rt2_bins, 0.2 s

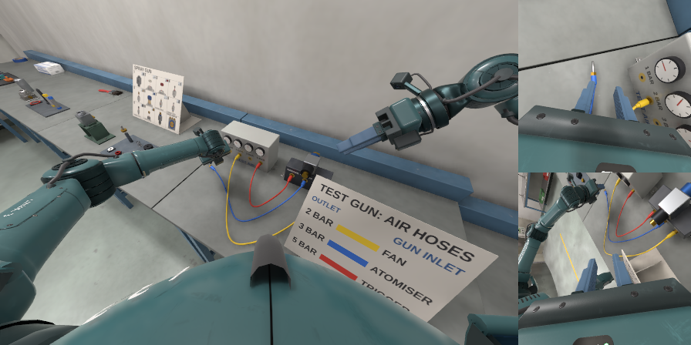R 416 -174 334, 11 72 -69, 53 -63 -57, 29. L 639 213 82, 53 24 -81, 54 -83 11, 35. Base. Head 3 47. Camera 109 4 574, 68 3 -73, 5 -100 0

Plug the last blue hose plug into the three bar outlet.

0 128 128 128 128 128 128 188 124 129 127 145 127 148 174 128 128 128 128 128
